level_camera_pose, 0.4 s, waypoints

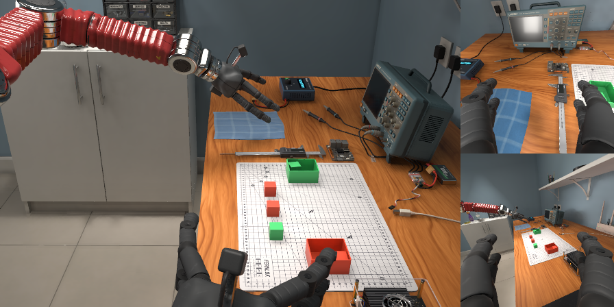R 27 326 403, 28 7 96, 95 9 -28, 126, tips 18 -74 147, 18 74 147, -18 74 147, -18 -74 147. L 88 438 1161, 81 54 20, 17 12 -98, 126, tips 18 74 147, 18 -74 147, -18 -74 147, -18 74 147. Camera 572, 0 46 89, 100 -1 0
R507581351528507596595509472126t500500500i500500500m500500500r500500500 L522610540581554520517512402126t500500500i500500500m500500500r500500500

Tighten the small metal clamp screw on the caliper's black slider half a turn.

done
